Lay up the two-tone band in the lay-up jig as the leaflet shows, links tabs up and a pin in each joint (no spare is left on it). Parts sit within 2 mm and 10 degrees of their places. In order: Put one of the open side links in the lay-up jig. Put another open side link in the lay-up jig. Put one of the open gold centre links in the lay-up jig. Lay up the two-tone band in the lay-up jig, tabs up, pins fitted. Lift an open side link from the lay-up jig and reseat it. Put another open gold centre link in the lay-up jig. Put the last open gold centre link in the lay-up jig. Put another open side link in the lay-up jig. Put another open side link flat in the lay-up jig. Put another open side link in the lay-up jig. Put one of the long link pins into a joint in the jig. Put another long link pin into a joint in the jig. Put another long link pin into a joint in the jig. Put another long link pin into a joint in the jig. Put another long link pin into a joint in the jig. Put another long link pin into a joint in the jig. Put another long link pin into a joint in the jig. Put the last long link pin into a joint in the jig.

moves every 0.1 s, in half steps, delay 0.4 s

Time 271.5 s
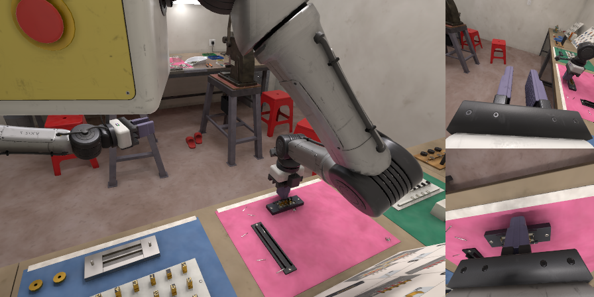C530 R555633405501600496593500537000e561558331 L449585427576498565565500424024e337561370

hold
hold
hold
hold
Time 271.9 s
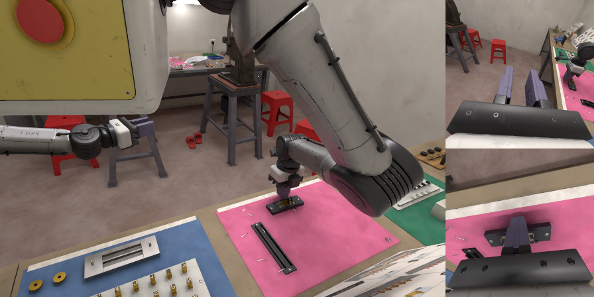C530 R555633405501600496593500537000e561558331 L449585427576498565565500424024e337561370

R500490502500500500514
R498482504500502500512
R496480504500512500500
R492482500500524500500
R480486493500532500500
R467488487500536500500
R455492484500538500500
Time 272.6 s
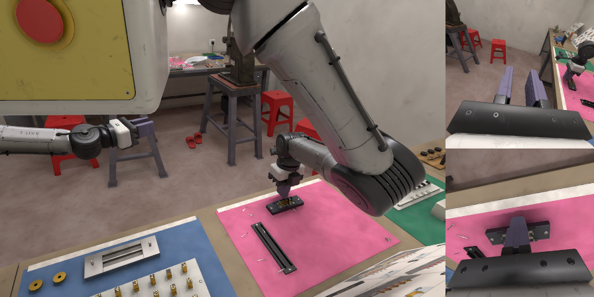C530 R555631405501600496593500537000e562557331 L449585427576498565565500424024e337561370

R451496484500538500500
R451498482500538500500
R451500482500538500500e445528476
R451504482500538500500
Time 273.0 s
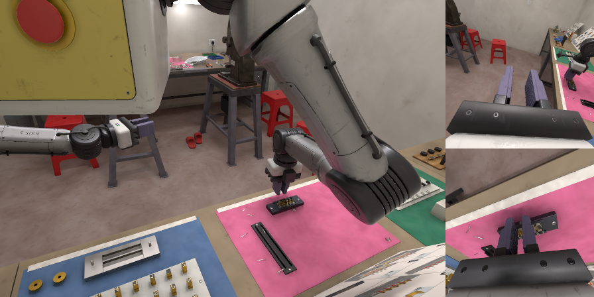C530 R550628403500600496599500516012e558560328 L449585427576498565565500424024e337561370

R449506484500538500500
R451506484500538500500
R455510484500536500500
R461516486500536500500
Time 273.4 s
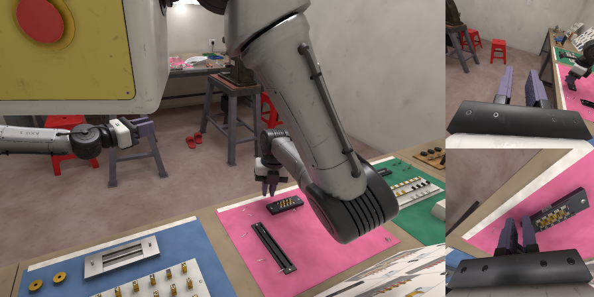C530 R539627399499600496599500487012e548565322 L449585427576498565565500424024e337561370

R469520487500538500500
R482518493500534500500
R494514498500528500500
R500512500500516500500
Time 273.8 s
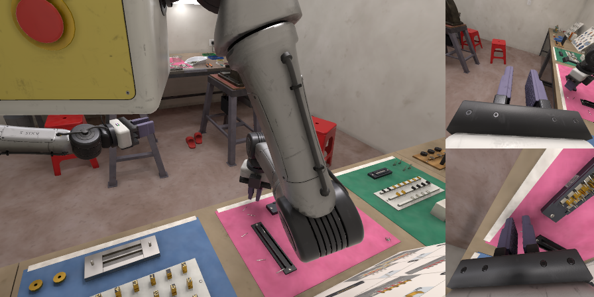C530 R528628395498600497592501460012e535570318 L449585427576498565565500424024e337561370

R500510500
R500508500
R500506500500500500500
hold
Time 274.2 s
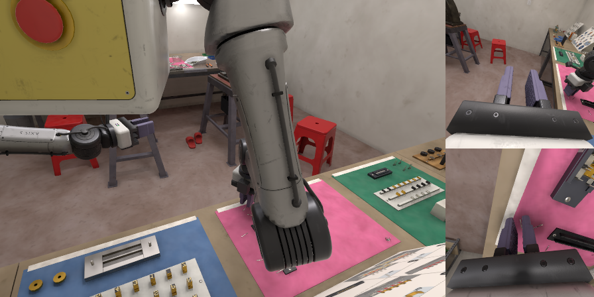C530 R523632394497600497579501439012e525573316 L448585427576498565565500424024e337561370

R500502500
hold
hold
R500504498
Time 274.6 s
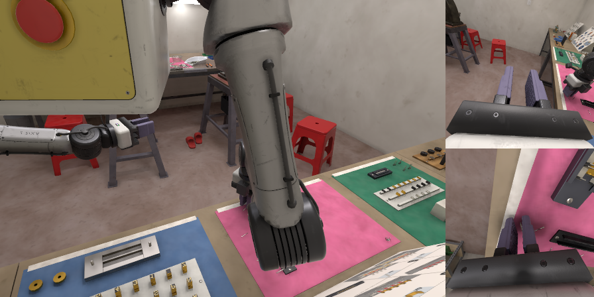C530 R523634394497600497577500437012e524574316 L449585427576498565565500424024e337561370

R500508498
R500508498
R500508500
R500506500
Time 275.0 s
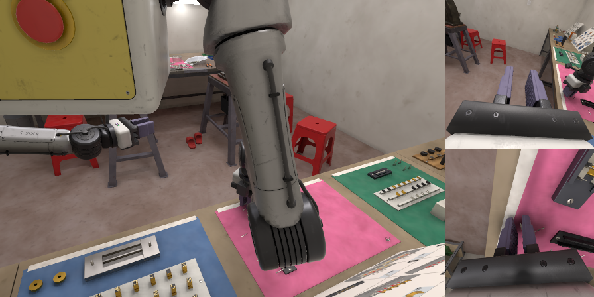C530 R523634394497600497577500437012e524574316 L449585427576498565565500424024e337561370

hold
R500502500
hold
hold
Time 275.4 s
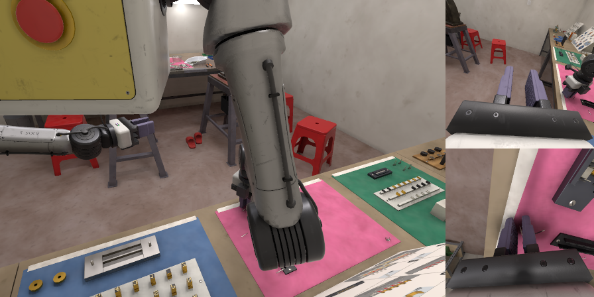C530 R523636393497600497577500437012e524574316 L449585427576498565565500424024e337561370

R498500500500500500497
hold
R500500500
hold
R502500500500500500497
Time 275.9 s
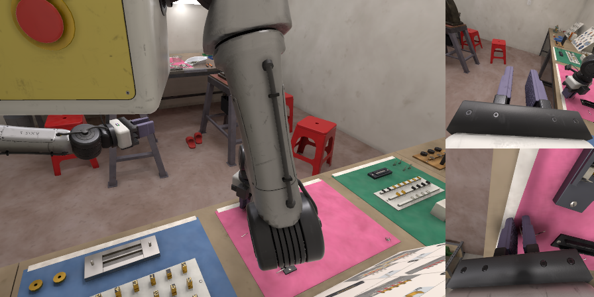C530 R523637393497600497577500437012e524574317 L449585427576498565565500424024e337561370

R500500500
R500500500500500500497
hold
hold
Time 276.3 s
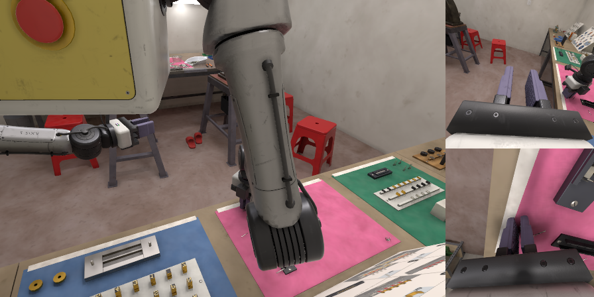C530 R523637393497600497577500437008e524574317 L449585427576498565565500424024e337561370

R500488500
R500476500500498500500
R500474500500488500500
R502480500500476500500
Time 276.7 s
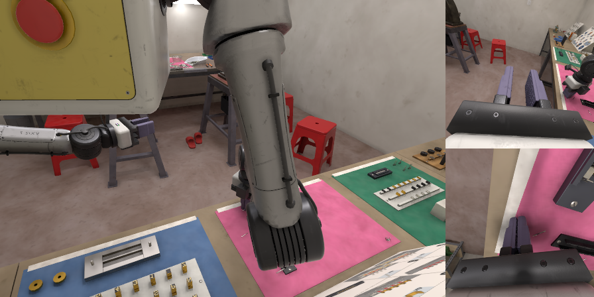C530 R523637393497600497577500437001e524574317 L449585427576498565565500424024e337561370

R514480503500468500500
R528478505500464500500
R540480506500462500500
R548488508500462500500
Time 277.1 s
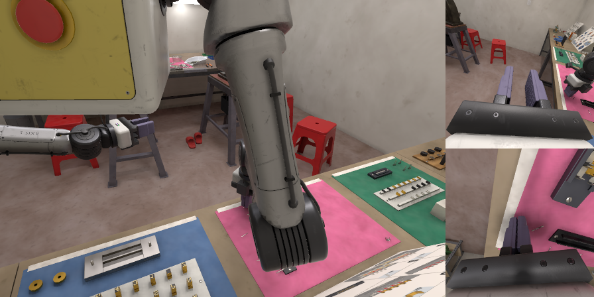C530 R523633393497600497580500440001e525573316 L448585427576498565565500424024e337561370

R550494508500462500500
R550496508500464500500
R550496508500462500500
R550498508500462500500
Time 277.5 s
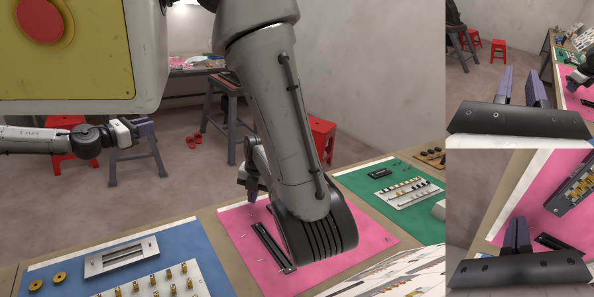C530 R529628394498600497592500462001e536570317 L449585427576498565565500424024e337561370

R548502508500462500500
R548502508500462500500
R544504508500462500500
R538506508500464500500
